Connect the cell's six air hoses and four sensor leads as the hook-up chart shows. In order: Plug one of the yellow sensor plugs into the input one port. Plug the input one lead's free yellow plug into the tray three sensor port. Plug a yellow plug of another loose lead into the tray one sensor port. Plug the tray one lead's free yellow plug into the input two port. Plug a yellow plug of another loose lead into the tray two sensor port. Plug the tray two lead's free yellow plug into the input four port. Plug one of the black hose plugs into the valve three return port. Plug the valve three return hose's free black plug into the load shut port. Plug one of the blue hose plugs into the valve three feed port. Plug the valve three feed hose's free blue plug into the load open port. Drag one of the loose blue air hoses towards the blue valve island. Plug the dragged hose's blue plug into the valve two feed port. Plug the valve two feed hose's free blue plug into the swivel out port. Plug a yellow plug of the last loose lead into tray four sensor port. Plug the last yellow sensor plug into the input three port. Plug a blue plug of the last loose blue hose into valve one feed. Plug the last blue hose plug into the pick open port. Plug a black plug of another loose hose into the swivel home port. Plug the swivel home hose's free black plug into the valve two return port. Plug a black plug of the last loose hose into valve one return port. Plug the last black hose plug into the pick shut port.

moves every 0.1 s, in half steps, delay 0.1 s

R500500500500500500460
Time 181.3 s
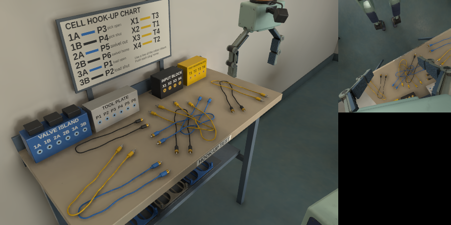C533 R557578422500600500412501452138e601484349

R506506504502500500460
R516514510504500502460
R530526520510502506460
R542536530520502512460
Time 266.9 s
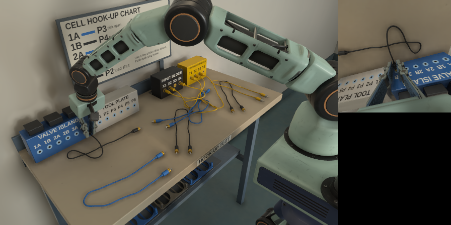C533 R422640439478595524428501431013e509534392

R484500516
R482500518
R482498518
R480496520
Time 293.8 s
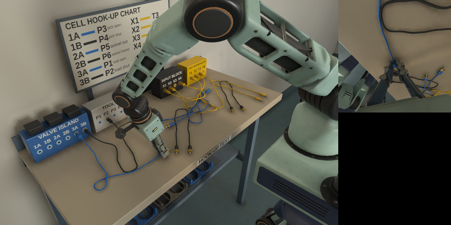C533 R488649418527594522437500578013e517522362

hold
R500480500
R498456500500498500500
R490432506500484500500
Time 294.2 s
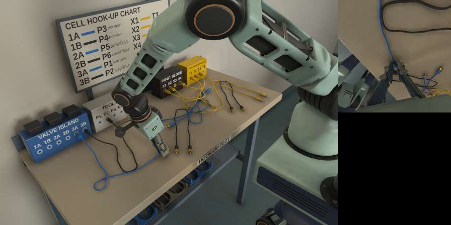C533 R488646418527594522437500577013e518521362

R478418512500466500500
R462418520500448498500
R452428526500436498500
R442438532500432500500
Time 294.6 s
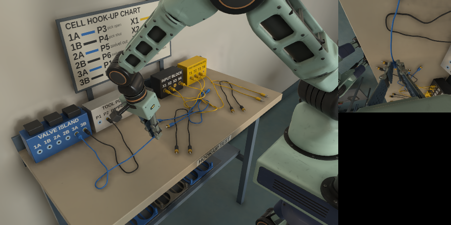C533 R482629422519594529416500555013e526511363

R434446534500432500500
R430460536500432500500
R422474540500430502500
R420494542500430502500
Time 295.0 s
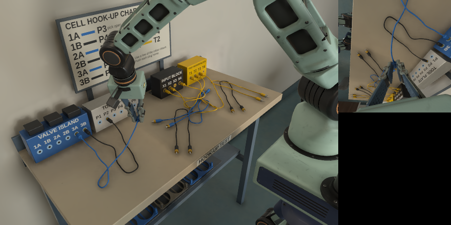C533 R467618429502594534400501505013e531505369

R422512540500432502500
R424530538500430502500
R430544536500432502500
R432556538500440502500
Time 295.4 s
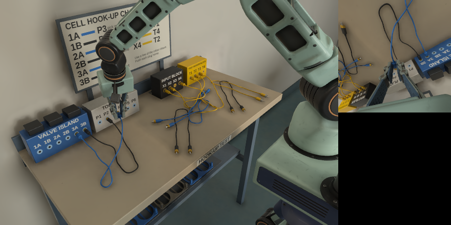C533 R450622438485594531411501454013e527508381

R436560538498454502500
R446560536498472502500
R460556530
R472544520
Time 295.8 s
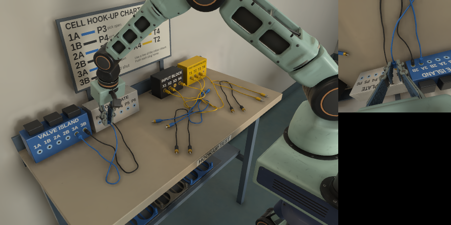C533 R437634447477594525428501431013e520518396

R484532514
R494516506
hold
R500500500
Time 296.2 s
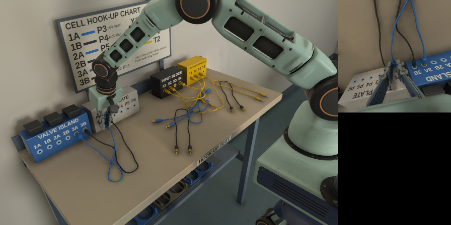C533 R434640449477594525428500431013e516525400

hold
R500502500
R498504502
R494504504
R492504508
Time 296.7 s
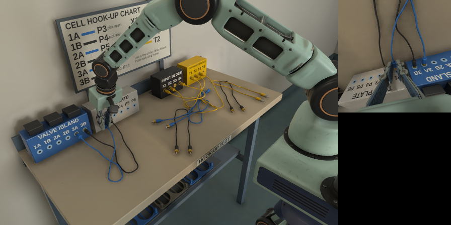C533 R434640449477594525428500431013e516525400

R494502508
R494500508
R492498508
R490500510
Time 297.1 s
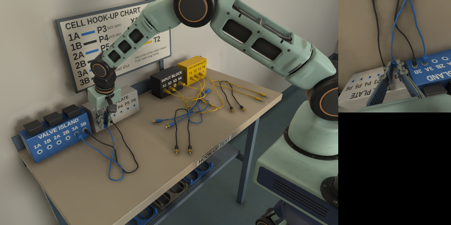C533 R433641451477594525428500431013e515527401

R488500512
R486500514
R484500516
R482500518
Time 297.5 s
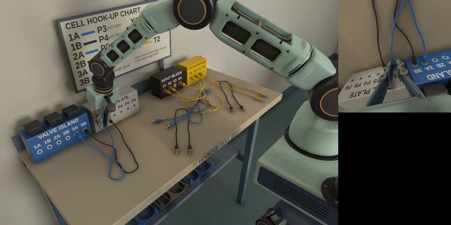C533 R432641452478595524428501431013e514528402

R480502518
R484502516
R482500516
R480500518
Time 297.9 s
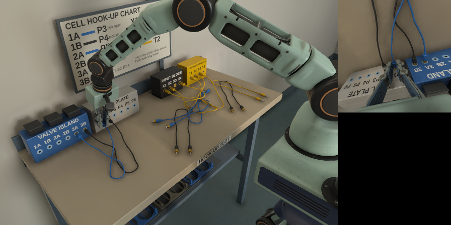C533 R431641452479595524428501431013e514530403

R480500520
R478502522504498506500
R476502524
R496504502500500500500
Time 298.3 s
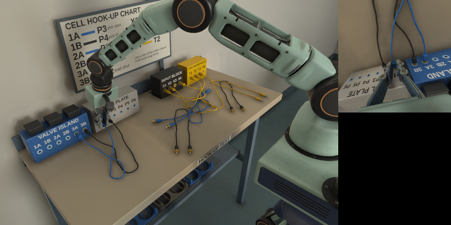C533 R431641453479595523428501430013e513531404

hold
hold
hold
hold
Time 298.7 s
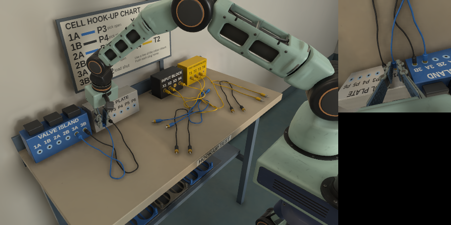C533 R431641453480595523428501431013e514530403

hold
R498504502
R500504500
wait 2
R500504500500500500512
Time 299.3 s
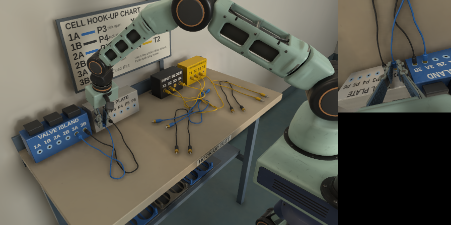C533 R431641452479595523428501431013e514530403

hold
hold
hold
hold
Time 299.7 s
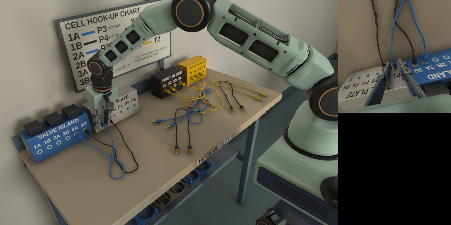C533 R431641452479595523428501431025e514530403

hold
R502490498
R506474494
R522458492
R544448492500498498500
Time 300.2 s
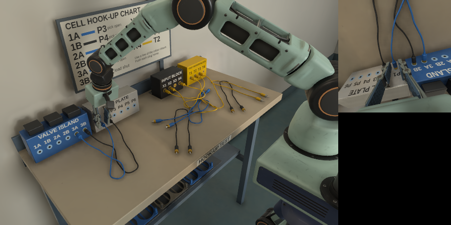C533 R432639452479595523428501431025e515528402

R572448498498490498503
R598464506496478496500
R614484514496470496500
R620496516496464494500
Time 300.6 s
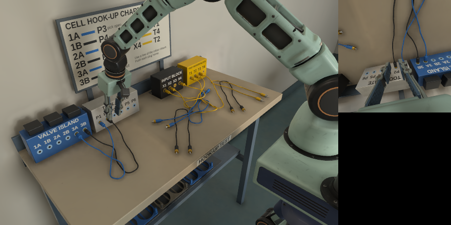C533 R447629451478595520434501425028e526513403

R622500518494462494500
R620502520494462494500
R622504520496460492500
R618502518496460492500
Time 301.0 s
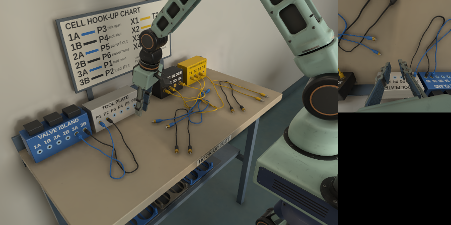C533 R473628455477597512457501409028e545502413

R620504518496462492500
R620504520496462492500
R614506520498464494500
R602510516498468494500
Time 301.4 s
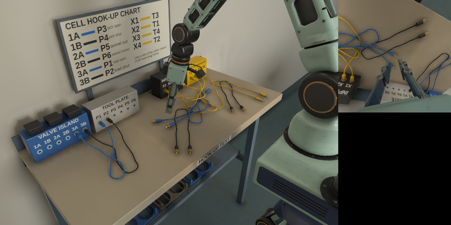C533 R500629459480598503486500401028e562497420

R584516512498476494500
R564524510498484496500
R544530508500490496500
R522530502
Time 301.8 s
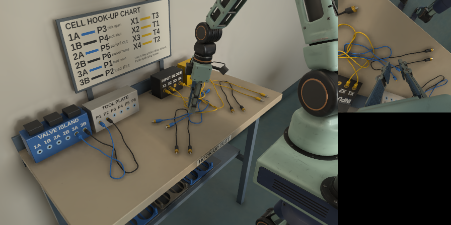C533 R519632462482598499505500400028e572496424

R504520500
R500510500
hold
hold
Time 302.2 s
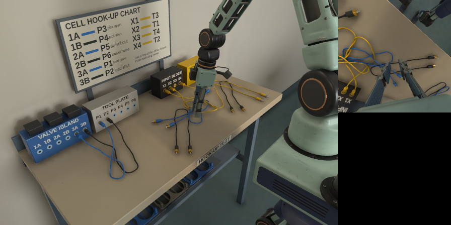C533 R521637462484599498507500400028e572498427

hold
R500512504500506500488
R502524506500512502500
R502534506500516502500
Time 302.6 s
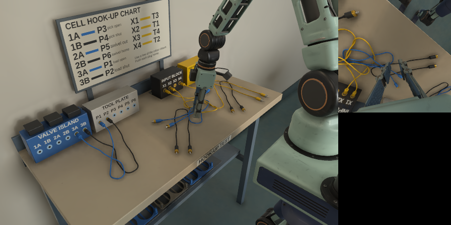C533 R522639463483599499504500400025e571499427

R502540504500518500500
R500538502500512500500
R500532500500506500500
R502522500
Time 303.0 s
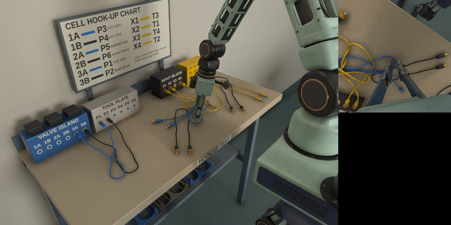C533 R522647464483598501494499400016e568502432

R500514500
hold
R500502500
hold
R500502500500500500484
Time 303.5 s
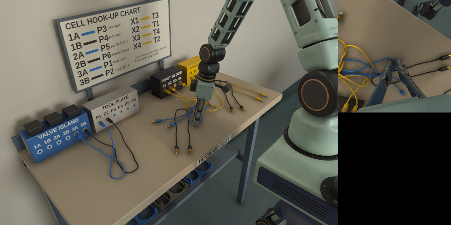C533 R522649464483599501493500400016e567504434

hold
hold
R500500500
hold
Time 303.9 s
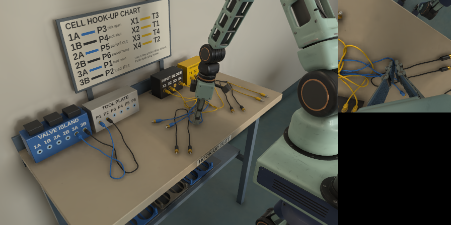C533 R522650464483599501493500400003e566505434

hold
hold
hold
hold
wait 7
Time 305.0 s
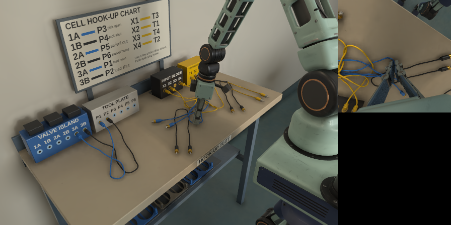C533 R522649464483599501493500400003e567504434

hold
hold
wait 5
R496492488
R492486472
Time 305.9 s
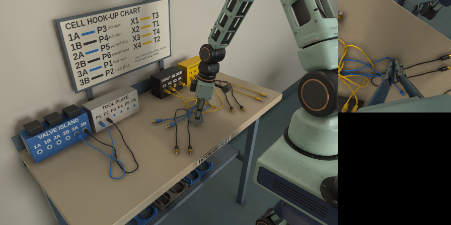C533 R522649464483599501493500400003e567504434

R484480458500502500500
R478476450500506500500
R472476442500512500500
R466480436500516500500
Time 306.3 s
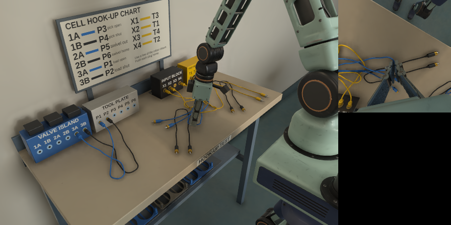C533 R518645454483598502490500401003e565500427

R462482434498518500500
R458484436498520500500
R456486438500520500500
R454490438500520500500
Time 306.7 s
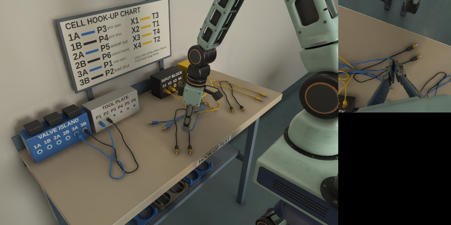C533 R509641440483598504475500403003e558496414

R450490440498522500500
R448492446498522500500
R444492448500522500500
R442494448500520500500
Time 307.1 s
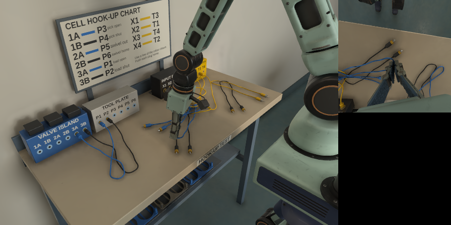C533 R498639427484599506460499408003e551495402

R438496450500520500500
R438498452500522500500
R436498454500522500500
R436498456500520500500
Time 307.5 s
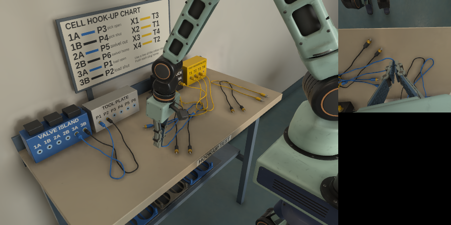C533 R485638417486599509445500416003e542497391

R436498458500520502500
R436498458500522502500
R436500458500522502500
R434502458500520500500
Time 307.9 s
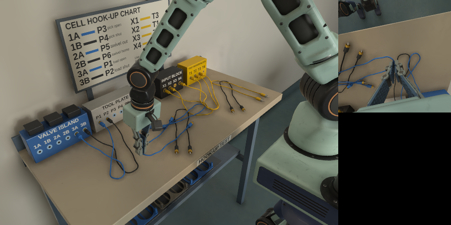C533 R470637407487599511432500426003e535501381

R434504458500518500500
R436506456500514502500
R436508458500510502500
R436512458
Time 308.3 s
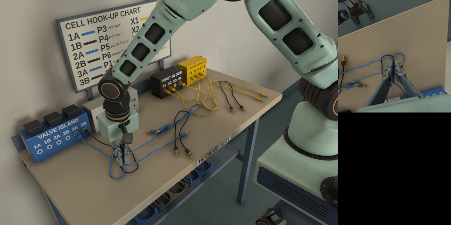C533 R456638398489599513424500435003e527509373

R436518458500502502500
R438520460
R442522464
R448524468
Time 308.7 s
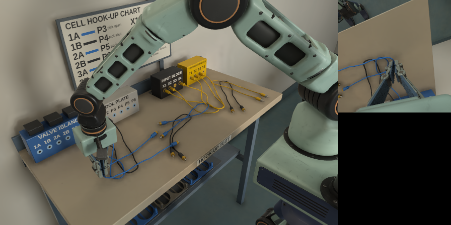C533 R442642389489599513422500437003e519518367

R456524472
R464520476
R474514484
R482510488
